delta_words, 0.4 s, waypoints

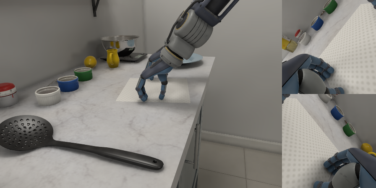R 53 244 756, 0 100 0, -99 0 16, 33, tips 13 17 105, 18 62 106, 3 62 105, -10 62 102. L 26 245 581, 0 100 0, 99 0 -15, 33, tips 12 -17 105, 18 -62 105, 3 -62 105, -10 -63 102. Camera 1167, -2 38 92, 100 4 0

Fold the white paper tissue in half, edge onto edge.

R down 3 tipaway 0 close 1t500500501i500500500r500500500 L down 3 near 1 open 1t500500500i500500500m500500500r500500500
